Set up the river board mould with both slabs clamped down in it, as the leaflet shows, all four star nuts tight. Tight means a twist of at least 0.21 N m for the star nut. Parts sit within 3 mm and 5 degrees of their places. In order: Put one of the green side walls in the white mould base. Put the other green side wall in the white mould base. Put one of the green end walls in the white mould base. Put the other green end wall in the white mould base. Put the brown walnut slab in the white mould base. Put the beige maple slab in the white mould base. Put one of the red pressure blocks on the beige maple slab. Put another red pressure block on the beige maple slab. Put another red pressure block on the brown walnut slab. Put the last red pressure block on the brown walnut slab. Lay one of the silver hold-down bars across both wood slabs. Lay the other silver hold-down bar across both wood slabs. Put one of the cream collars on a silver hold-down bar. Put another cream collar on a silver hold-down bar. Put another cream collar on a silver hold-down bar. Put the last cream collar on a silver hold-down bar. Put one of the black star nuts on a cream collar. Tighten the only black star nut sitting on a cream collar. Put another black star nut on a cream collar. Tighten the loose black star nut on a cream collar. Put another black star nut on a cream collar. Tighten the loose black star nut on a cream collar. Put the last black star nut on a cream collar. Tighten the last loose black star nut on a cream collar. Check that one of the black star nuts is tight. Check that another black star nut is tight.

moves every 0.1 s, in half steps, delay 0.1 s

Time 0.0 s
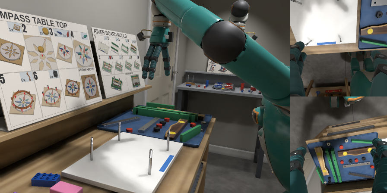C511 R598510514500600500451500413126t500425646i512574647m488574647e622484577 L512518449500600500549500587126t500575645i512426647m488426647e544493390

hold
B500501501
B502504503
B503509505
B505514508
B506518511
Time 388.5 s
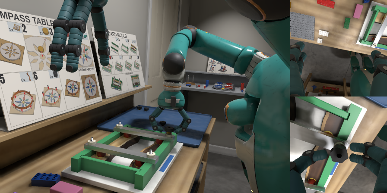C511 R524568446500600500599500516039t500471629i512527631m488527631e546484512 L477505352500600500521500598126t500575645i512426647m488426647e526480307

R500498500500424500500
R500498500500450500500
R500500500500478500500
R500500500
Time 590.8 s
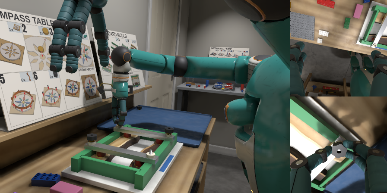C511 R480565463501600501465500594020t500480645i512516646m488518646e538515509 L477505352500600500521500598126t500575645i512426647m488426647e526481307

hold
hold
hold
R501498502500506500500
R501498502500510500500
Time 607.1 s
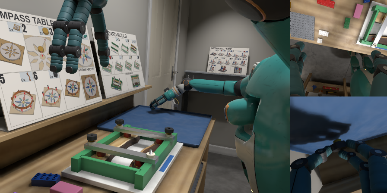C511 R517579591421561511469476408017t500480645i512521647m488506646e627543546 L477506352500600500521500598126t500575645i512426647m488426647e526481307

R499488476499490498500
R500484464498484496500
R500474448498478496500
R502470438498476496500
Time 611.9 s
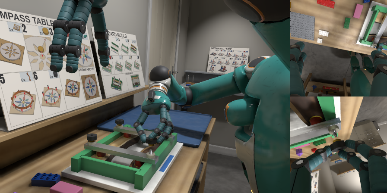C511 R507558406488564424589474464017t500479646i512520647m488506646e548549510 L477505352500600500521500598126t500575645i512426647m488426647e526481307

hold
R500500500503500501500
R501502497
R502502495503500501500
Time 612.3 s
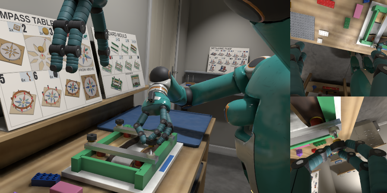C511 R507559406488564424589474464017t500479646i512520647m488506646e548549510 L477505352500600500521500598126t500575645i512426647m488426647e526481307

R501502497504500503500
R501502497504500503500
R501504497503500501500
R500502496503500501500
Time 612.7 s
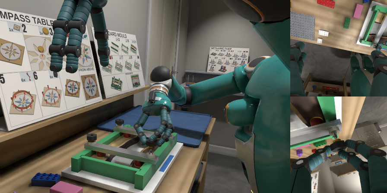C511 R507559405487566426590476463017t500479646i512520647m488506646e547548510 L477505352500600500521500598126t500575645i512426647m488426647e526481307

R499502498503500501500
R499502498503500501500
hold
hold
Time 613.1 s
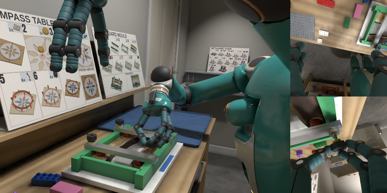C511 R507560405487567427590478463017t500479646i512520647m488506646e547548509 L477505352500600500521500598126t500575645i512426647m488426647e526481307

hold
R501500502
R501502502
R498504501
hold
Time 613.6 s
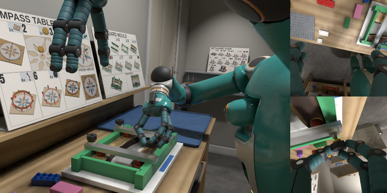C511 R507560405487568427590478463017t500479646i512520647m488506646e547548509 L477505352500600500521500598126t500575645i512426647m488426647e526481307

R500504500
hold
R500502500
R500502500
R500504500
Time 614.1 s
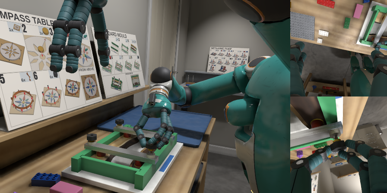C511 R507561405487568427590478463017t500479646i512520647m488506646e547548509 L477505352500600500521500598126t500575645i512426647m488426647e526481307

R500504500
R500504500
Rt500510497m500493497
R500502500
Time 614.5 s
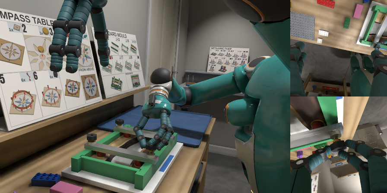C511 R507562405487568427590478463017t500479646i512520647m488506646e547549509 L477505352500600500521500598126t500575645i512426647m488426647e526481307

R500504500
R500504500
R500502500
R500502500
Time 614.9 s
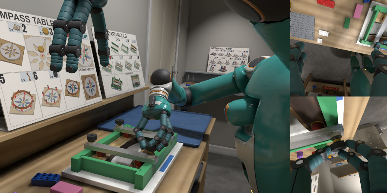C511 R507562405487568427590478463017t500479646i512520647m488506646e547549509 L477505352500600500521500598126t500575645i512426647m488426647e526481307

R500502500
R500504500
hold
R500500500
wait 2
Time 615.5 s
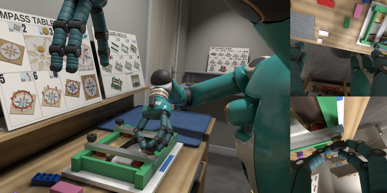C511 R507563405487567427590478463017t500479646i512520647m488506646e548549509 L477505352500600500521500598126t500575645i512426647m488426647e526481307

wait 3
Rt500507498i500493498m500496498
Rt500502500i500498500m500499500
Rt500499500i500501500m500501500
Rt500497500i500502500m500503500
Rt500496500i500503500m500504500
Rt500495500i500505500m500508500
Rt500488500i500513500m500527500
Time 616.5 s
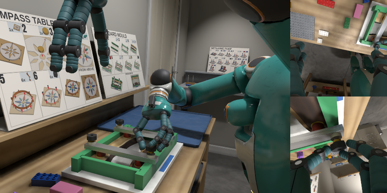C511 R507563405487568427590478463023t500476646i512523647m488508646e548549509 L477505352500600500521500598126t500575645i512426647m488426647e526481307

Rt500488500i500513500m500527500
Rt500493499i500508499m500520500
Ri500502499m500508500
hold
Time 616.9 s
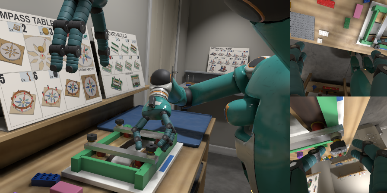C511 R507563405487568427590478463052t500465646i512535647m488533647e548549509 L477505352500600500521500598126t500575645i512426647m488426647e526481307

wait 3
R500500500502498499500
R499500498505496497500
R499500498510490497500
R497500499514486497500
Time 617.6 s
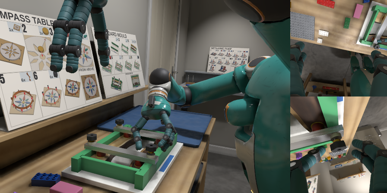C511 R507563405489570429591478464052t500465645i512534646m488534647e547548508 L477505352500600500521500598126t500575645i512426647m488426647e526481307

R499498498516484496500
R499498498521480496500
R499498498521478498500
R498498496521480498500
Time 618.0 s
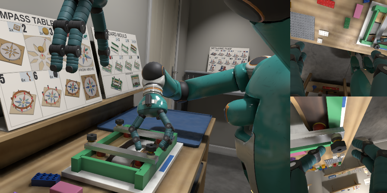C511 R507563405500579439594480474052t500465645i512534646m488534647e541542504 L477505352500600500521500598126t500575645i512426647m488426647e526481307

R499500498522480500500
R499500498521478502500t500501500m500499500
R499500498521478502500t500500501
R498498496521478502500t500501500
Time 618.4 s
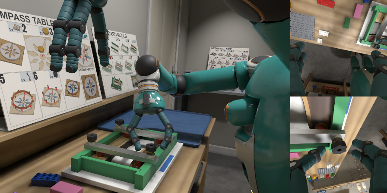C511 R507563404509588453598483487052t500465645i512534646m488534647e535534496 L477505352500600500521500598126t500575645i512426647m488426647e526481307

R498500496521478505500i500499500
R500500496522478507500i500500501
R500500496522478507500i500498500m500499500
R501500497520478508500i500500501
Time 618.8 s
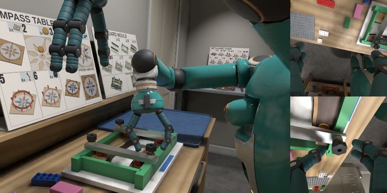C511 R507563404512595470599488502050t500466645i512534647m488533647e531527488 L477505352500600500521500598126t500575645i512426647m488426647e526481307

R501502497519476511500t500504500i500497500m500497500
R499502498519476511500t500502500m500498500
R501502497519476511500t500504499i500497499m500497499
R501502497518476513500t500501500i500499500m500499500
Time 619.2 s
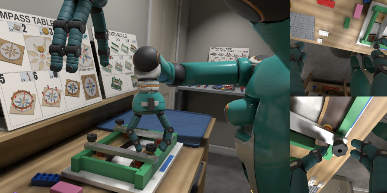C511 R507563404509599486598494518046t500469645i512532647m488531647e529522481 L477505352500600500521500598126t500575645i512426647m488426647e526481307

R501502497515478512500i500499500
R502502499514482511500
R502502499511488508500t500499500
R502500499505492504500
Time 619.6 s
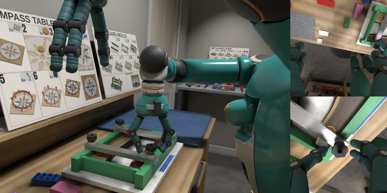C511 R507564404501600499594499533044t500469645i512531647m488531647e528518475 L477505352500600500521500598126t500575645i512426647m488426647e526481307

R500500500
hold
R500500500500500500500
hold
Rt500504500i500496500m500496500
Ri500495500m500495500
Rt500504500i500495500m500495500
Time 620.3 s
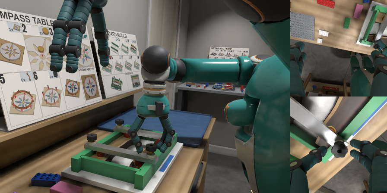C511 R507564404500600500593500536044t500469645i512530647m488530647e528517475 L477505352500600500521500598126t500575645i512426647m488426647e526481307

Rt500504500i500495500m500495500
Rt500504500i500495500m500495500
Rt500504500i500495500m500495500
Rt500504500i500495500m500495500
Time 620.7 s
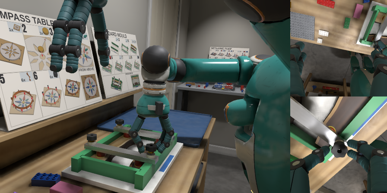C511 R507564404500600500593500536033t500474645i512524647m488524647e528517475 L477505352500600500521500598126t500575645i512426647m488426647e526481307

Rt500504500i500495500m500495500
Rt500504500i500499500m500495500
Rt500499500i500499500m500499500
Rt500504499i500496499m500497499
Rt500508497i500492497m500494497
Rt500506498i500494498m500495498
Rt500507498i500493498m500495498
Rm500495498
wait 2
R498500501500514500500
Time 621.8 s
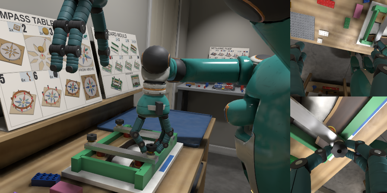C511 R507564404500600500593500536024t500479645i512520647m488519646e528517475 L477505352500600500521500598126t500575645i512426647m488426647e526481307

R498500501500536500500
R498502501500558500500
R498504501500576500500
R498504501500584500500
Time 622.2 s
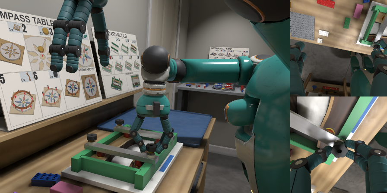C511 R507564404500600500599500511024t500479645i512520647m488519646e528517475 L477505352500600500521500598126t500575645i512426647m488426647e526481307

R500504500500586500500t500508497i500491497m500493498
R500504500500588500500t500510497i500490497m500492498
R500502500500588500500
R500502500500588500500
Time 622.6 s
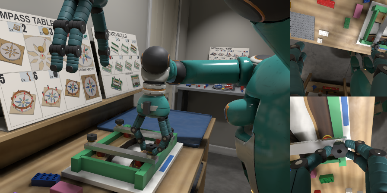C511 R507564404500600500585500448023t500479645i512520646m488518646e528519475 L477505352500600500521500598126t500575645i512426647m488426647e526481307

R500504500500588500500
R500502500500586500500t500510496
R500502500500586500500
R500502500500586500500
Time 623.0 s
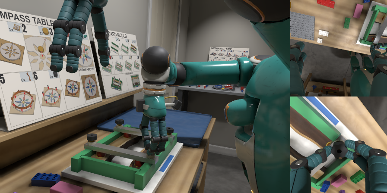C511 R507564404500600500534500406023t500479645i512520646m488518646e528521474 L477505352500600500521500598126t500575645i512426647m488426647e526481307

R502502499500586500500
R502502499500588500500
R499502498500588500500
R499502498500586500500
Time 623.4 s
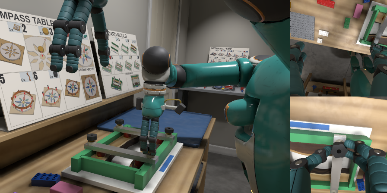C511 R507564404500600500469500405023t500479645i512519646m488518646e529523474 L477505352500600500521500598126t500575645i512426647m488426647e526481307

R499502498500586500500
R501502497500588500500
R501502497500588500500
R499502498500586500500
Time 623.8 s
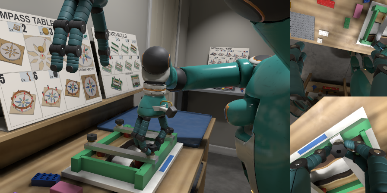C511 R508564404500600500416500445023t500479645i512519646m488517646e529526473 L477505352500600500521500598126t500575645i512426647m488426647e526481307

R499502498500586500500
R499502498500588500500
R499502498498586501500
R499504498501588502500
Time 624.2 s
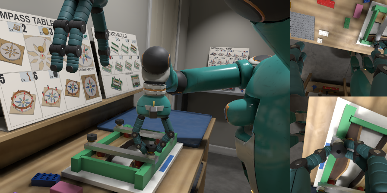C511 R508564404500600500400500508023t500478645i512518646m488517646e529529472 L477505352500600500521500598126t500575645i512426647m488426647e526481307

R499502498500588500500
R498502496500588500500
R498502496500586500500
R499502498500584500500
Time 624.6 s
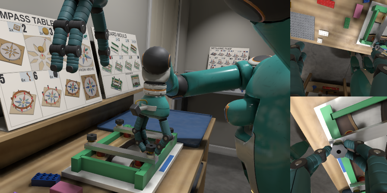C511 R508564404500600500427500568022t500479645i512518646m488518646e530532470 L477505352500600500521500598126t500575645i512426647m488426647e526481307

R499502498500574500500
R499502498500558500500
R499502498500530500500
hold
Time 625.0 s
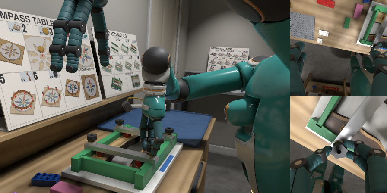C511 R508564404500600500474500597022t500479645i512518646m488518646e531535468 L477505352500600500521500598126t500575645i512426647m488426647e526481307

R499502498500502500500
hold
hold
R500500500500500500500t500508498i500495499m500496499
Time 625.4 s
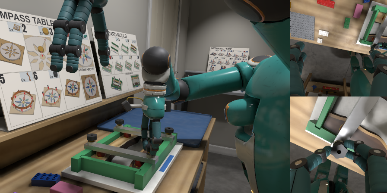C511 R508564404500600501479500598022t500479645i512518646m488518646e531536468 L477505352500600500521500598126t500575645i512426647m488426647e526481307

Rt500502500i500498500m500499500
Rt500499500i500501500m500501500
Rt500498500i500502500m500502500
Rt500497500i500503500m500503500
Rt500496500i500505500m500505500
Rt500494500i500507500m500507500
Rt500497500
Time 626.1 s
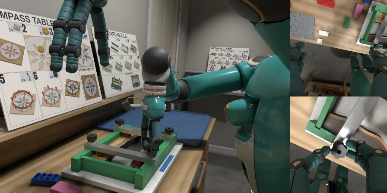C511 R508564404500600501479500598031t500475645i512523647m488522646e531536468 L477505352500600500521500598126t500575645i512426647m488426647e526481307

Rt500498500
hold
R500500500500498500500
R500500500500490500500
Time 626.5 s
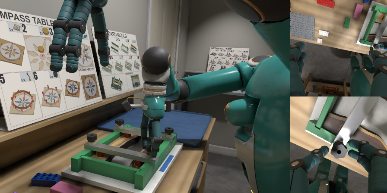C511 R508564404500600501479500598038t500472645i512528647m488527646e531536468 L477505352500600500521500598126t500575645i512426647m488426647e526481307

R499500498500480500500e495480512
R499500498500462500500e489456522
R500500500500444500500e488438529
R500500500500420500500e489420531
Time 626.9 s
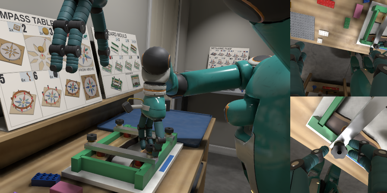C511 R508565404500600501457499590039t500472645i512528647m488527646e530531470 L477505352500600500521500598126t500575645i512426647m488426647e526481307

R499500503500402500500e494424523
R499500503499398498500
R500500500499396498500
R500502500499394498500
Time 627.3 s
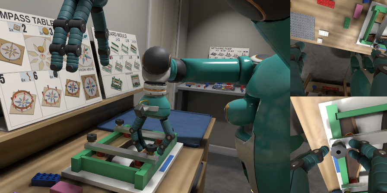C511 R508565404500600501408499538039t500472645i512528647m488527646e528517475 L477505352500600500521500598126t500575645i512426647m488426647e526480307

R498500501500396500500e498492505
R498498501500396500500
R501500502500394500500
R500500500500394500500
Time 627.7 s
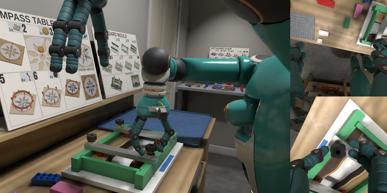C511 R507565404500600500408500460039t500472645i512528647m488527646e528516475 L477505352500600500521500598126t500575645i512426647m488426647e526481307

R500500500500394500500
R500500500500394500500
R498500501500394500500e500490500
R498500501502396499500
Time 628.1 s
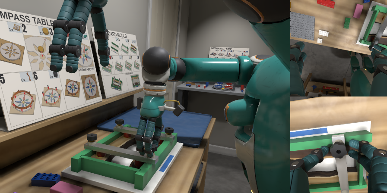C511 R507565404499600500466500406039t500472645i512528647m488527646e528516476 L477505352500600500521500598126t500575645i512426647m488426647e526481307

R499498498500396500500
R499500498500394500500
R499500498500394500500
R500500500500394500500
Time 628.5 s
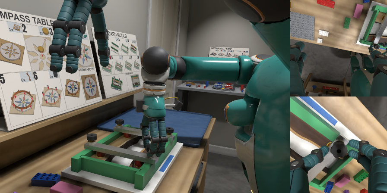C511 R507564404500600500544500410039t500472645i512528647m488527646e528515475 L477505352500600500521500598126t500575645i512426647m488426647e526481307

R500500500500394500500
R500500500500394500500e499492498
R499500498502396499500
R500500500500396500500
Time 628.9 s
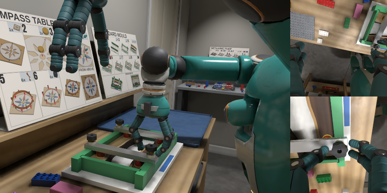C511 R507564404500600500595500470039t500472645i512528647m488527646e528514475 L477505352500600500521500598126t500575645i512426647m488426647e526481307

R502500499500394500500
R502500499500392500500
R502500499500398500500
R500500500500418500500e500494500
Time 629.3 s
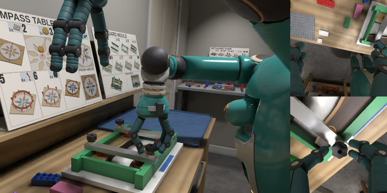C511 R507564404500600500588500548039t500472645i512528647m488527646e528514475 L477505352500600500521500598126t500575645i512426647m488426647e526481307

R500500500500440500500
R500500500500468500500
R500500500500490500500
R500500500
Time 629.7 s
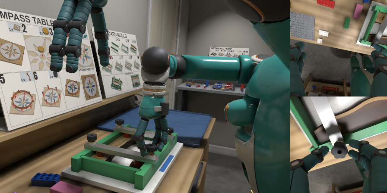C511 R507565404500600500564499576039t500472645i512528647m488527646e528513475 L477505352500600500521500598126t500575645i512426647m488426647e526481307

hold
Rt500504500i500495500m500496500
hold
Ri500495500m500496500
Rt500504500i500495500m500496500
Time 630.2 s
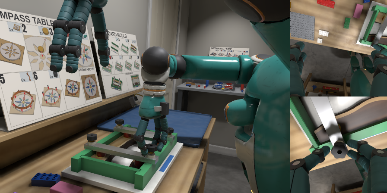C511 R507565404500600500564499577032t500475645i512524647m488524646e528513475 L477505352500600500521500598126t500575645i512426647m488426647e526481307

Rt500504500i500495500m500496500
Ri500495500m500496500
Rt500504500i500499500m500496500
Rt500502500i500498499m500499500
Rt500506498i500494498m500496499
Rt500510496i500491497m500492497
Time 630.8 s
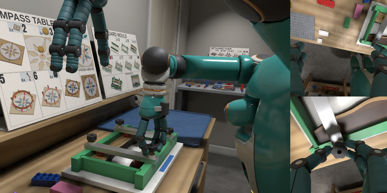C511 R507565404500600500564499577024t500479645i512520647m488520646e528513475 L477505352500600500521500598126t500575645i512426647m488426647e526481307

Rm500493498
Rm500492498
Rt500509497i500492498
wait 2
R500500500500524500500
R500500500500552500500
R500500500500578500500
R498500501500598500500
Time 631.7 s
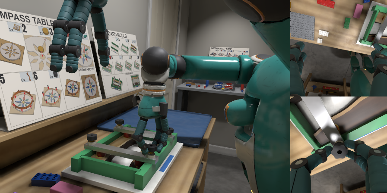C511 R507565404500600500578499563023t500480645i512519647m488520646e528514475 L477505352500600500521500598126t500575645i512426647m488426647e526481307

R498500501501606502500e501496502
R500498500501608502500
R500498500500608500500t500511496i500490497m500491497
R500500500498608501500
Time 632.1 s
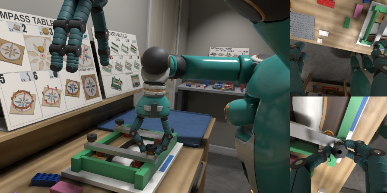C511 R507564404500600501600500491023t500480645i512519647m488520647e528514475 L477505352500600500521500598126t500575645i512426647m488426647e526481307

R500500500498606501500
R499500498500608500500e500498500
R499500498500608500500
R499498498500606500500
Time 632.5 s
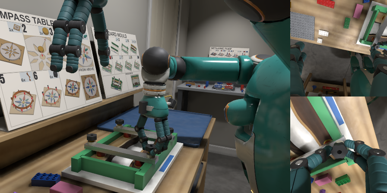C511 R507565404500600500561500421023t500479645i512519647m488519646e528515475 L477505352500600500521500598126t500575645i512426647m488426647e526481307

R499498498500606500500
R499498498500606500500
R499498498500606500500e500498500
R499500498501608502500
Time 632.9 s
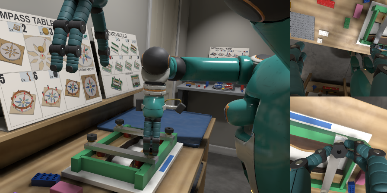C511 R508565404500600500484500401023t500479645i512519647m488519646e528516475 L477505352500600500521500598126t500575645i512426647m488426647e526481307

R499500498501608502500
R499498498498608501500
R498498501498608501500
R498498501500606500500e500498500
